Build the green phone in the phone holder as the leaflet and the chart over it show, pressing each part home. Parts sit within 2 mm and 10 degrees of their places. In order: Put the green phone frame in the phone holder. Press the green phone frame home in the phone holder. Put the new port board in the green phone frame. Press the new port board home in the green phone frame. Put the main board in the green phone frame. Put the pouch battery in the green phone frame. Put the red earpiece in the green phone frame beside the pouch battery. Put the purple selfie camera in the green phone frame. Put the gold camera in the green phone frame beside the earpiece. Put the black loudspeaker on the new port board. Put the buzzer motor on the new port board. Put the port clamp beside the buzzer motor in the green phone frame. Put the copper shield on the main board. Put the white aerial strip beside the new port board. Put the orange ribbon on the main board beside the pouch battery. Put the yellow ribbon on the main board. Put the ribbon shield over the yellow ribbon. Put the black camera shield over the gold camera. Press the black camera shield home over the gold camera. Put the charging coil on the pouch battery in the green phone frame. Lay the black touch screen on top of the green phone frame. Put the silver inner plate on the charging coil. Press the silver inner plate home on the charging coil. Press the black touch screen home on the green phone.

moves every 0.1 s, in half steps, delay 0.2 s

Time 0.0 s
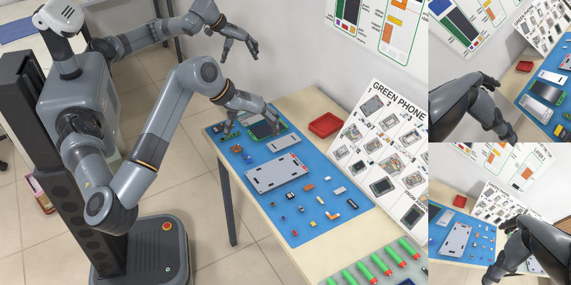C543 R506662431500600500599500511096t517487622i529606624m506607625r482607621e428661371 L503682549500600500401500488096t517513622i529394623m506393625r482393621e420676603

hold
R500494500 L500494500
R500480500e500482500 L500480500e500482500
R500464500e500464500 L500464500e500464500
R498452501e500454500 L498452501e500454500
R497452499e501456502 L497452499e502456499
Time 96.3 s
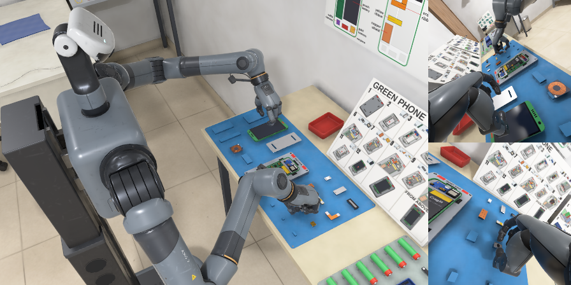C543 R543744423500600500597500524004t517532607i525561609m506544575r487540567e469711342 L524724510500600500448500586022t517481608i526427610m506456575r487460567e426682541

Rt500505500i499495500
hold
Ri499495500
Rt500503500i499495500
Rt501500499i500498499
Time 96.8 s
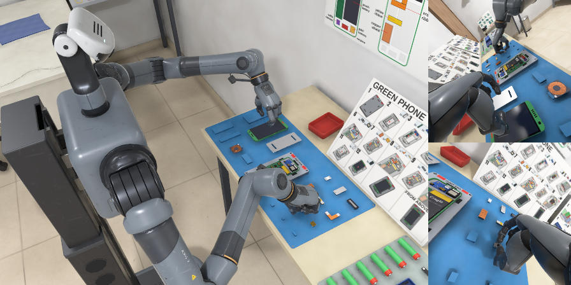C543 R543744423500600500597500524000t517535608i525557609m506544575r487540567e469711342 L524724510500600500448500586022t517481608i526427610m506456575r487460567e426682541

Rt501503497i500497497m500500497r500500497
hold
Rt501505498i500496498m500500497r500500497
Rm500500497r500500497
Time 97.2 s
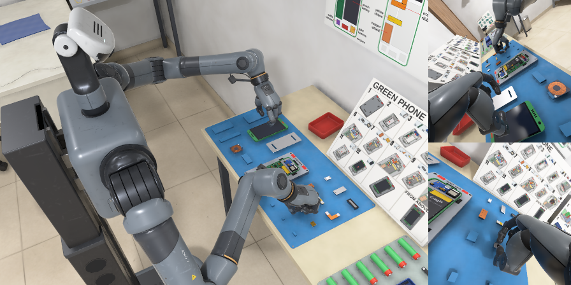C543 R543744423500600500597500524000t517535607i525556609m506544573r487540565e469711342 L524724510500600500448500586022t517481608i526427610m506456575r487460567e426682541

Rm500500497r500500497
R500496500m500500497r500500497
R500492500
R499484505m500500497r500501498
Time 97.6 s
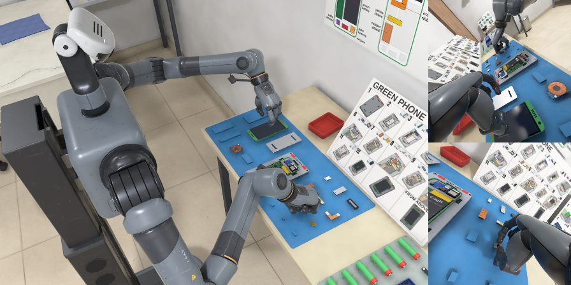C543 R543744423500600500597500524000t517535607i525556609m506544569r487540561e469711342 L524724510500600500448500586022t517481608i526427610m506456575r487460567e426682541

R498476515
R498474540500498500500
R498476571m500501499r500501499
R496482595e548510574
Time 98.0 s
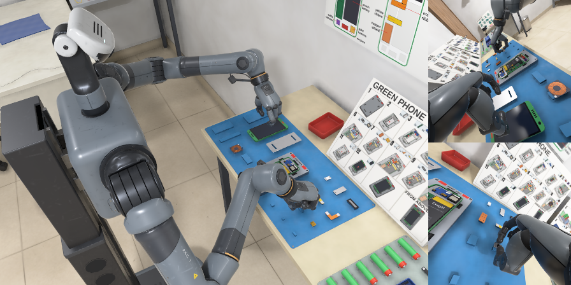C543 R542740425500600500597500524000t517535608i525556609m506544566r487541559e470711343 L524724510500600500448500586022t517481608i526427610m506456575r487460567e426682541

R493492609e548510585
R491498615e542508594
R491500617500498500500
R493500609
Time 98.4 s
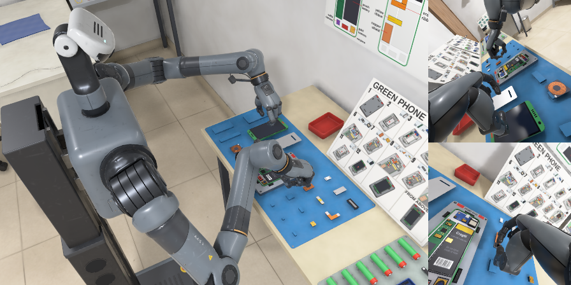C543 R541737446500600499597500525000t517535608i525556609m506545565r487542558e479713358 L524724510500600500448500586022t517481608i526427610m506456575r487460567e426682541

R493504597
R495506573
R497508546
R499508522
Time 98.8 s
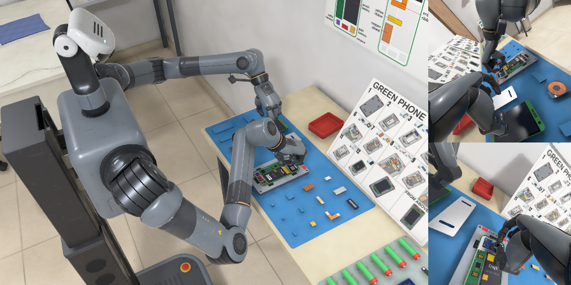C543 R540738469500600499597501526000t517535608i525556609m506545565r487542558e485713378 L524724510500600500448500585022t517481608i526427610m506456575r487460567e426682541

hold
R500502500
hold
hold
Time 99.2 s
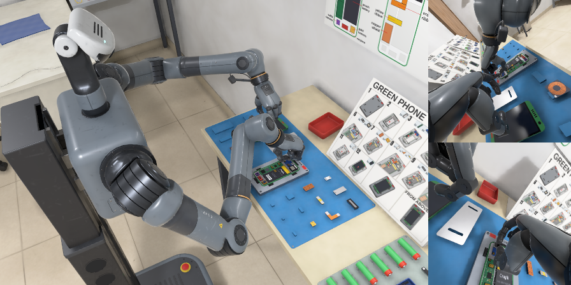C543 R540739473500600499597500526000t517535608i525556609m506545565r487542558e486713384 L524724510500600500448500586022t517481608i526427610m506456575r487460567e426682541

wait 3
R499504498500496500500
R499508498
R500510500502496499500
R500508500
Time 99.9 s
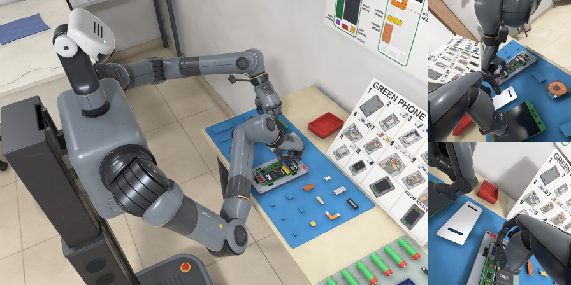C543 R540739473500600499596500527000t517535608i525556609m506545565r487542558e486713383 L524724510500600500448500586022t517481608i526427610m506456575r487460567e426682541

R500506500500500500500
hold
R498502501
hold
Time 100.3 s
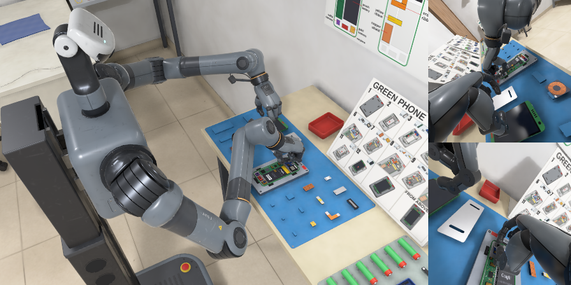C543 R540741473501600500596500528000t517535607i525556609m506545565r487542558e485713382 L524724510500600500448500586022t517481608i526427610m506456575r487460567e426682541

hold
Rt501502500i500497499
Rt500499500i500499500
Ri500501500
Rt500498500i500502500
Rt500498500i500503500
Ri500503500m500500501r500500501
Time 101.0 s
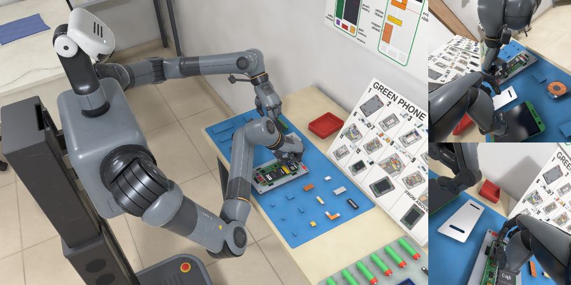C543 R540741473500600500596500528000t517535608i525557609m506545565r487542558e485713382 L524724510500600500448500586022t517481608i526427610m506456575r487460567e426682541

Rm500499505r500499504
Rm500499507r500498506
Rm500499506r500499506
Rm500500504
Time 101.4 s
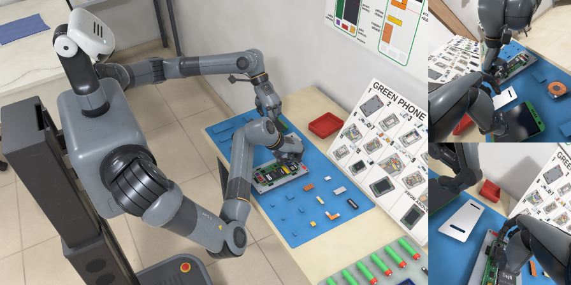C543 R540741473500600500596500528003t517533608i525560609m506544567r487542560e485713382 L524724510500600500448500586022t517481608i526427610m506456575r487460567e426682541

R502496499m500500503r500500502
R502488499
R507488500r500500501
R516494504r500500501
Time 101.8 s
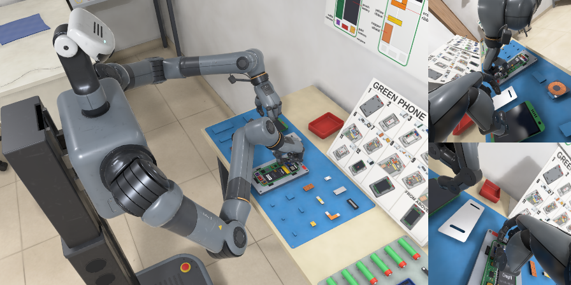C543 R540741473500600500596500528003t517533608i525560609m506544574r487541565e485713382 L524724510500600500448500586022t517481608i526427610m506456575r487460567e426682541

R519500505
R511504503
R503508501
R499510498
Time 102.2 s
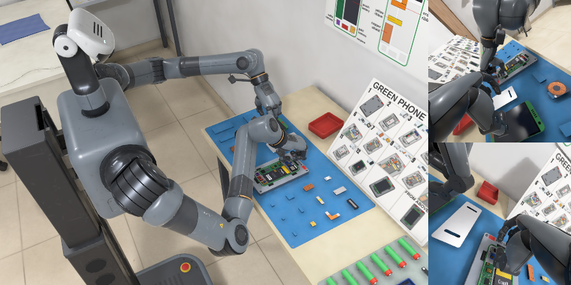C543 R543740473500600500596500528003t517533608i525560609m506544575r487540567e487712383 L524724510500600500448500586022t517481608i526427610m506456575r487460567e426682541

R499510498
hold
R500500500
R500488500e508494498
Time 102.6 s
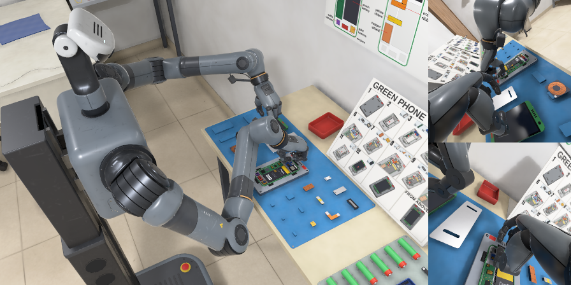C543 R543741474500600500596500528002t517533607i525560609m506544575r487540567e486712383 L524724510500600500448500586022t517481608i526427610m506456575r487460567e426682541

R502480499
R502480499
R498486501
hold
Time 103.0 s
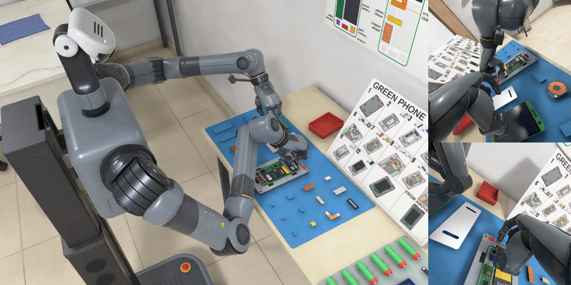C543 R543739473500600500596500528003t517533607i525560609m506544575r487540567e488711383 L524724510500600500448500586022t517481608i526427610m506456575r487460567e426682541

R500498500
hold
hold
R501494483499500498500t500498500i500502500
R502488464496500498500
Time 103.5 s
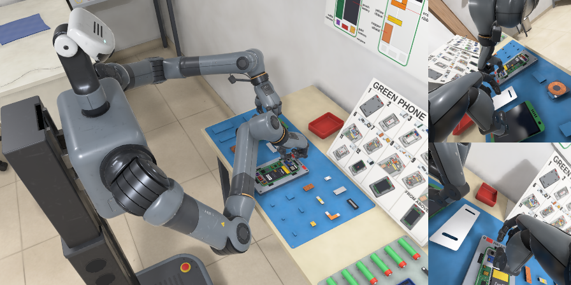C543 R543737474500600500596500528003t517533608i525560609m506544575r487540567e488711383 L524724510500600500448500586022t517481608i526427610m506456575r487460567e426682541

R505490434493500497500
R509494409491502496500
R512498391491502496500
R513500385490502494500e485494411
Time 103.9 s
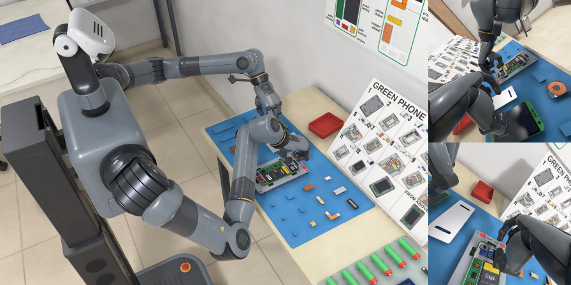C543 R544736466502600497596499528005t517531608i525562609m506544575r487540567e487712378 L524724510500600500448500586022t517481608i526427610m506456575r487460567e426682541

R512500383488502495500
R511500382488502495500
R511502382488502495500
R510504384487502494500
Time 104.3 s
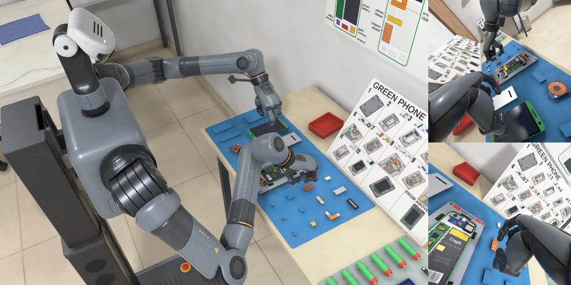C543 R546735442506599490596497527005t517531608i525562609m506544575r487540567e483711359 L524724510500600500448500586022t517481608i526427610m506456575r487460567e426682541

R510514399488502495500e470474427
R507524419491502496500
R506526448493500497500
R502522473495500499500
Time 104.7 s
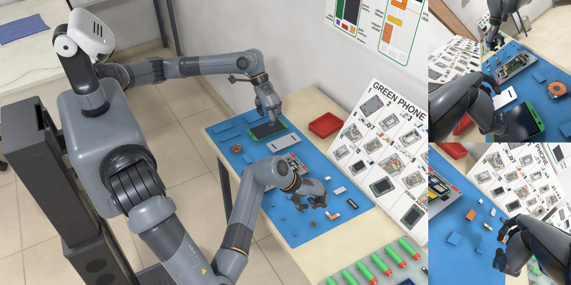C543 R548737417509598482596496526005t517531608i525562609m506544575r487540567e476707342 L524724510500600500448500586022t517481608i526427610m506456575r487460567e426682541

R501514490
R500508500
hold
hold
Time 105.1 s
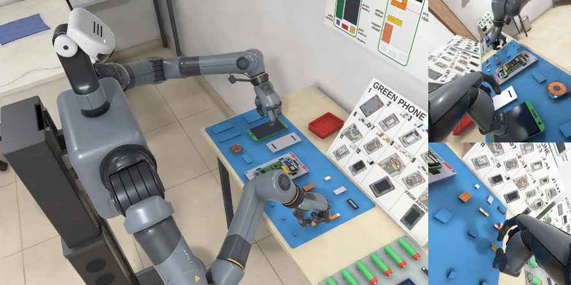C543 R549741409510597478596496526005t517531608i525562609m506544575r487540567e473705336 L524724510500600500448500586022t517481608i526427610m506456575r487460567e426682541

hold
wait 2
R500506500
R499510498
R499512498
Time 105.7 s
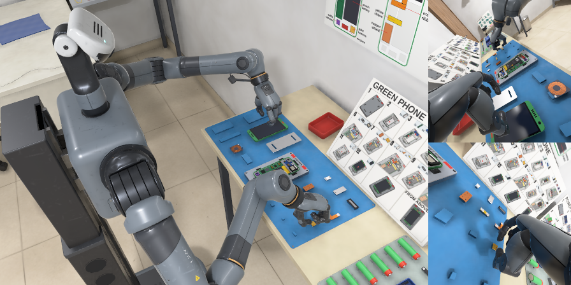C543 R549741410510597478596496526005t517531608i525562609m506544575r487540567e473705337 L524724510500600500448500586022t517481608i526427610m506456575r487460567e426682541

R500508500
R500506500
hold
hold
